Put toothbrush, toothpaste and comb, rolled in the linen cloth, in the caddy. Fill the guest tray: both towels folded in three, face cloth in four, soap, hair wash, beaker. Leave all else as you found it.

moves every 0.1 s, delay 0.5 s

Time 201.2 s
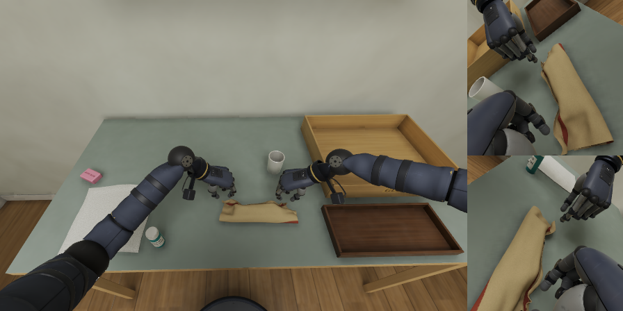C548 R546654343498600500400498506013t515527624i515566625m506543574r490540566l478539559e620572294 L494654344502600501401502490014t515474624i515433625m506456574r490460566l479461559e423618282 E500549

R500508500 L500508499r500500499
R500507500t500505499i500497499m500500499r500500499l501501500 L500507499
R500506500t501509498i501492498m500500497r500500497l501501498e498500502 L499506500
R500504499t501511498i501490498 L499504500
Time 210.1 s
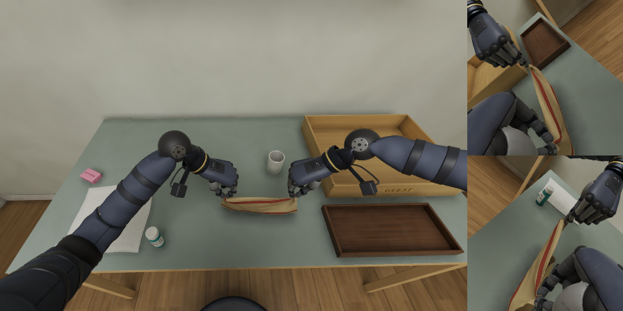C548 R548628333498600500400498496000t515543623i517556625m507545563r490543556l478542551e628560286 L494629331502600501400502496000t515460623i516445624m507455563r490457556l478458551e418614285 E500549

hold
hold
hold
hold
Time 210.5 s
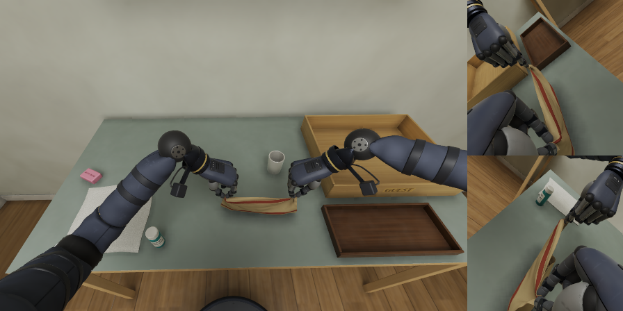C548 R548628333498600500400498496000t515543623i517556625m507545563r490543556l478542551e628560286 L494629331502600501400502496000t515460623i516445624m507455563r490457556l478458551e418614285 E500549

hold
R500499500 L500499500
R500498502 L500497502
R500496504 L499496503
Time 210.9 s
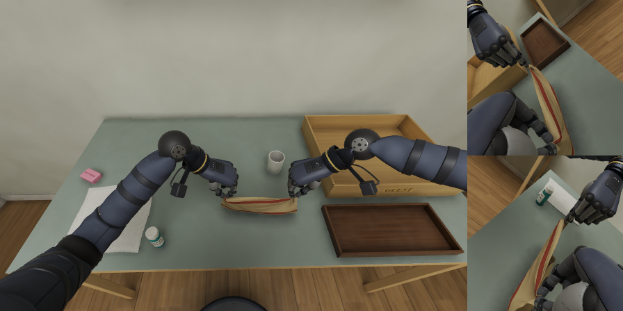C548 R548628333498600500400498496000t515543623i517556625m507545563r490543556l478542551e628560286 L494629331502600501400502496000t515460623i516445624m507455563r490457556l478458551e418614285 E500549

R500494505 L499495505
R500493505 L500493506
R500492506 L500492507
R500492507e498495504 L500491507
